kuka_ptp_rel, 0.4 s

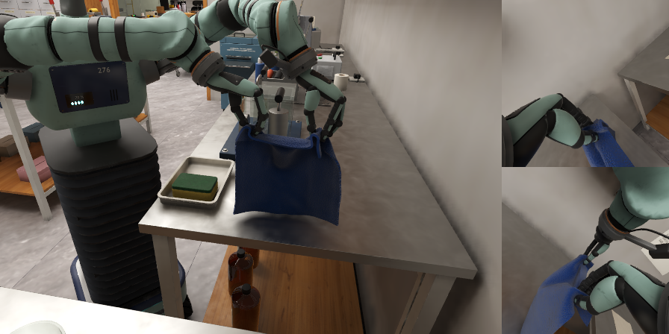R joints 120 17 -84 55 -113 55 -153, 636 175 205, 18 15 -97, 81 53 23, 2, tips 13 33 104, 18 47 105, 3 48 106. L joints 126 49 -117 56 118 -73 97, 730 260 206, 11 -13 -99, -75 -66 0, 2, tips 12 -27 105, 17 -42 106, 3 -42 105. Torso joints 184. Camera 1082 -151 427, -71 52 -48, 58 82 3

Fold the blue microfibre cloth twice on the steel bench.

R: PTP_REL {A1 -0.44, A2 -5.37, A3 -2.04, A4 -0.41, A5 -1.53, A6 1.18, A7 4.61}
R: GRIP(0.0)
L: PTP_REL {A1 0.32, A2 6.90, A3 -3.41, A4 12.97, A5 -6.62, A6 2.89, A7 4.74}
L: GRIP(0.0)
